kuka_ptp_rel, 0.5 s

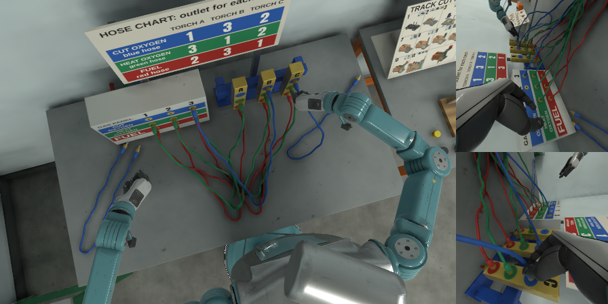R joints 66 48 -55 102 70 -52 -51, 590 -183 201, 65 -7 -76, 12 99 0, 0, tips 14 37 125, 17 53 126, 6 45 63. L joints 100 98 -88 126 86 -43 -45, 450 400 255, 57 30 -76, -47 88 0, 10, tips 15 -29 124, 16 -65 125, 6 -44 74. Torso joints 349. Base. Camera 269 159 1274, 18 -6 -98, -27 -96 0

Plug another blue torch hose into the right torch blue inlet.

R: PTP_REL {A1 -0.04, A2 -0.16, A3 -0.04, A4 -0.43, A5 0.11, A6 0.13, A7 -0.34}
R: GRIP(12.0)
R: SET_thumb({thumb_x -1.4, thumb_y -23.0, thumb_z 4.1})
R: SET_index({index_x -4.1, index_y 24.6, index_z 4.0})
R: SET_middle({middle_x 0.1, middle_y -1.2, middle_z 7.8})
L: PTP_REL {A1 -0.02, A2 -0.13, A3 -0.02, A4 -0.10, A5 -0.05, A6 0.00, A7 0.04}
